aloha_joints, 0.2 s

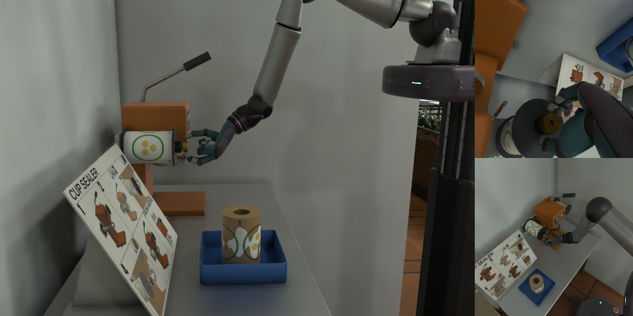R joints 15 73 -12 88 -41 -49 -122, 683 -182 236, 98 -18 0, 8 46 -88, 40, tips 15 19 124, 24 74 126, 6 74 125, -10 40 66, -22 39 60. Torso joints 912. Base. Camera 836 1015 476, -23 -95 -22, -97 24 0
[0.263, 1.275, -0.205, 1.543, -0.711, -0.847, -2.127, 0.42, 0.015, 0.019, 0.124, 0.024, 0.074, 0.126, 0.006, 0.074, 0.125, -0.010, 0.040, 0.066, -0.022, 0.039, 0.060, 0.912, 0.000, 0.000, 0.000]

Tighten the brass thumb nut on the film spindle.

[0.261, 1.274, -0.203, 1.541, -0.710, -0.840, -2.124, 0.40, 0.015, 0.022, 0.124, 0.024, 0.071, 0.126, 0.006, 0.072, 0.125, -0.010, 0.040, 0.066, -0.022, 0.039, 0.060, 0.912, 0.000, 0.000, 0.000]
